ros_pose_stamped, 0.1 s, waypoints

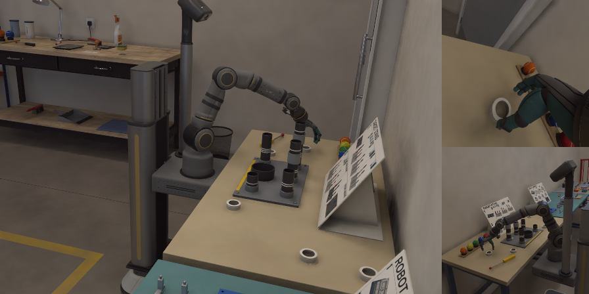R 483 278 48, 0 0 -100, 87 50 0, 64, tips 13 1 104, 17 77 105, 3 78 105. Base. Camera 594 -1607 701, -25 90 -36, 96 28 5
pose: {position: {x: 0.4833, y: 0.2782, z: 0.0477}, orientation: {x: 0.500, y: 0.866, z: 0.001, w: 0.000}}
gripper: {position: 0.0642}
thumb: {thumb_x: 0.0128, thumb_y: 0.0009, thumb_z: 0.1043}
index: {index_x: 0.0174, index_y: 0.0773, index_z: 0.1052}
middle: {middle_x: 0.0030, middle_y: 0.0781, middle_z: 0.1052}
base: {forward: 0.0000, left: 0.0000, turn_left: 0.000}

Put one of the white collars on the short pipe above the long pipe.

pose: {position: {x: 0.4821, y: 0.2770, z: 0.0263}, orientation: {x: 0.504, y: 0.864, z: 0.002, w: 0.001}}
gripper: {position: 0.0644}
thumb: {thumb_x: 0.0128, thumb_y: 0.0010, thumb_z: 0.1043}
index: {index_x: 0.0183, index_y: 0.0773, index_z: 0.1051}
middle: {middle_x: 0.0030, middle_y: 0.0782, middle_z: 0.1052}
